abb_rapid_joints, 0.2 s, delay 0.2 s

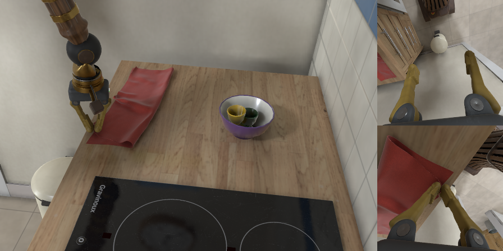R joints 149 11 -33 133 32 -18 -79, 288 -403 25, 0 3 -100, -25 97 3, 2. L joints 151 -10 42 78 -14 -73 46, 428 -40 248, 0 1 -100, 0 100 1, 100. Torso joints 399. Camera -428 -702 640, 77 7 -63, 11 -99 3
T_ROB_R: MoveAbsJ [149.5,10.9,-33.0,133.2,32.4,-18.3,-79.1], vmax, fine, tool0;
T_ROB_R: g_MoveTo 1.9;
T_ROB_L: MoveAbsJ [150.5,-10.0,42.2,78.2,-14.1,-73.2,45.6], vmax, fine, tool0;
T_ROB_L: g_MoveTo 100.0;
Set_torso [399.0];

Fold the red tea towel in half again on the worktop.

T_ROB_R: MoveAbsJ [152.4,12.1,-35.5,135.7,27.3,-16.1,-84.8], vmax, fine, tool0;
T_ROB_R: g_MoveTo 5.1;
